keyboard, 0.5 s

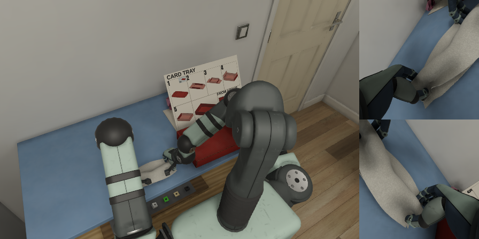R -42 896 611, -2 100 2, -56 -3 83, 44, tips 12 11 104, 17 67 105, 3 68 105, -11 66 103. L -216 897 521, -2 100 3, 37 3 -93, 17, tips 13 -28 103, 18 -57 105, 3 -60 105, -10 -56 102. Base. Camera 911, 0 71 71, 100 0 0

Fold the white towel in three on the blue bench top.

R> x39 thumb 2 25 -5 index 0 -14 -2 middle 1 -10 -1 ring 0 -6 0 L> z23 thumb 0 14 1 index 0 -6 0 middle 0 -5 0 ring 0 -7 0
